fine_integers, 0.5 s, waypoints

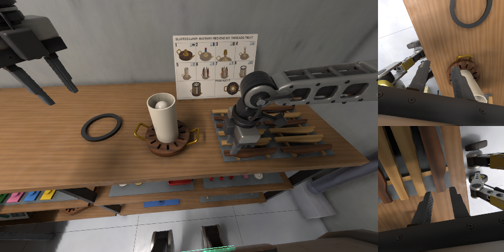R 341 -170 71, 0 0 -100, -100 2 0, 32. L 381 251 272, 0 0 -100, 86 -51 0, 40. Base. Head -5 48. Camera 119 -7 429, 67 -6 -74, -9 -100 0
34055,-16998,7120,21956,-22435,-12,3173,38119,25125,27240,-27317,-15469,-26,4014,0,0,0,-884,8360

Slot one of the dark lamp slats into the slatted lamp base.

34272,-16820,2827,22044,-22387,48,3173,38124,25127,27237,-27316,-15468,-25,4014,7,0,0,-881,8355
